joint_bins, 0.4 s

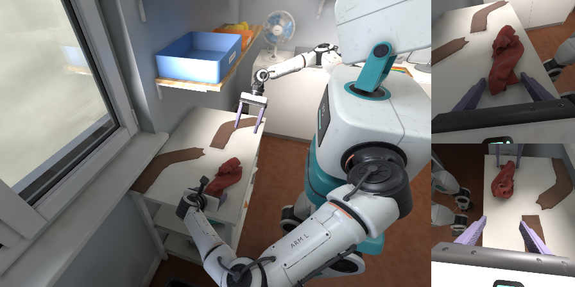R joints 83 79 -98 110 -65 55 -62, 410 -257 901, 10 57 -82, 99 -17 0, 90. L joints 58 46 -86 85 -60 47 -78, 461 85 797, -2 -75 -67, -100 3 0, 96. Torso joints 375. Base. Camera 254 578 1545, 27 -70 -66, -94 -34 -2

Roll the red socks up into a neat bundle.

128 128 128 128 128 128 128 179 128 128 128 129 128 128 128 111 128 128 128 128
